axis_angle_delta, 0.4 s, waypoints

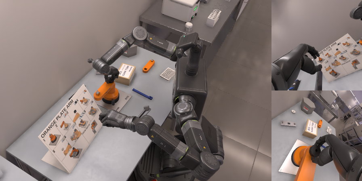R 482 -105 186, -1 1 -100, -48 -88 0, 40, tips 14 19 124, 24 75 126, 6 74 125, -10 43 56, -22 42 51. L 400 370 372, 51 -14 -85, -82 22 -53, 30, tips 15 -24 124, 24 -69 126, 6 -69 125, -10 -40 66, -22 -40 59. Base. Camera 222 1128 1423, 5 -69 -73, -99 -14 7

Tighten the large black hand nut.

right position: 0.2 -0.1 0.2; rotation: -0.01 -0.02 1.00 13.8; gripper: 4.3; thumb: 0.0 -0.1 0.0; index: 0.0 0.1 0.0; middle: 0.0 0.2 0.0; ring: 0.0 0.0 0.0; little: 0.1 0.0 0.0
left position: 0.1 0.0 0.0; thumb: 0.0 0.0 0.1; index: 0.1 0.0 0.0; middle: 0.0 0.0 0.0; ring: 0.0 0.0 0.0; little: 0.0 0.0 0.0
base: 0.0 0.0 0.0
